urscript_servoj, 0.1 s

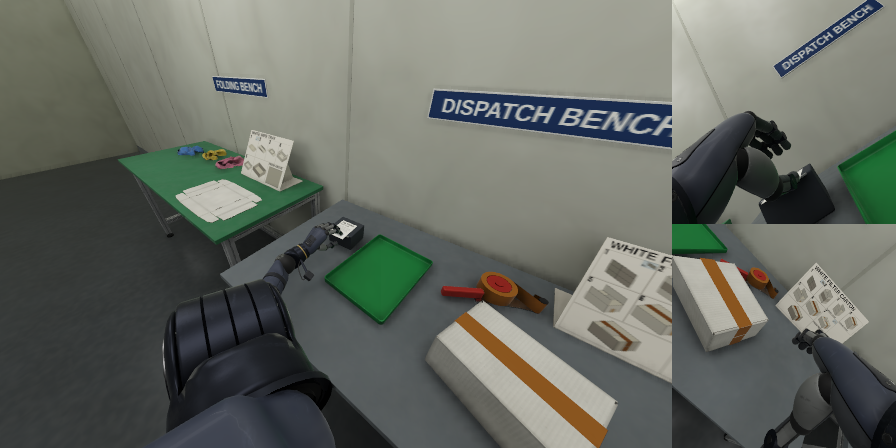R joints 92 80 -81 130 84 -64 22, 441 -260 1053, 0 0 -100, 87 50 0, 96, tips 15 -32 110, 21 125 111, 4 126 112, -12 126 108, -30 121 88. L joints -9 29 44 68 141 -45 -112, 456 649 871, 89 13 -43, -43 -5 -90, 31, tips 15 -24 124, 21 -70 125, 4 -70 126, -13 -71 122, -28 -73 109. Torso joints 694. Base. Head 58 35. Camera 96 75 1422, 43 69 -58, 85 -53 0
servoj([1.6065, 1.4012, -1.4110, 2.2630, 1.4688, -1.1084, 0.3854]) # right
rq_move(0) # right
set_thumb([0.015, -0.032, 0.110]) # right
set_index([0.021, 0.125, 0.111]) # right
set_middle([0.004, 0.126, 0.112]) # right
set_ring([-0.012, 0.126, 0.108]) # right
set_little([-0.030, 0.121, 0.088]) # right
servoj([-0.1565, 0.5089, 0.7709, 1.1895, 2.4561, -0.7787, -1.9599]) # left
rq_move(172) # left
set_thumb([0.015, -0.024, 0.124]) # left
set_index([0.021, -0.070, 0.125]) # left
set_middle([0.004, -0.070, 0.126]) # left
set_ring([-0.013, -0.071, 0.122]) # left
set_little([-0.028, -0.073, 0.109]) # left
set_torso([0.694])
set_base([0.000, 0.000, 0.0000])
set_head([1.0157, 0.6194])

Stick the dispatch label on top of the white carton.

servoj([1.6085, 1.4006, -1.4095, 2.2626, 1.4712, -1.1112, 0.3854]) # right
set_thumb([0.015, -0.033, 0.111]) # right
set_index([0.021, 0.125, 0.110]) # right
set_middle([0.004, 0.127, 0.112]) # right
set_little([-0.030, 0.122, 0.088]) # right
servoj([-0.0659, 0.4254, 0.8778, 1.1377, 2.4029, -0.7659, -2.0467]) # left
set_middle([0.004, -0.071, 0.125]) # left
set_little([-0.027, -0.073, 0.109]) # left
set_torso([0.693])
set_base([0.000, 0.000, -0.0004])
